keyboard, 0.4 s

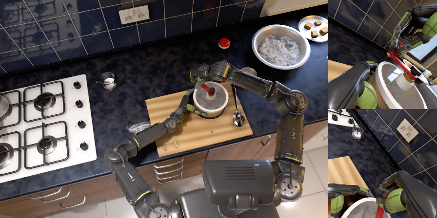R 109 1091 681, 1 100 -1, -63 1 78, 4, tips 15 37 124, 23 56 125, 6 56 125, -10 40 66, -22 39 59. L 135 1196 643, 94 26 23, 24 0 -97, 96, tips 15 28 114, 21 -115 119, 4 -114 121, -12 -112 118, -28 -106 101. Base. Camera 1263, -4 89 45, 100 4 0

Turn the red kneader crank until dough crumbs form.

R> d66 f1 w45 middle 0 1 1
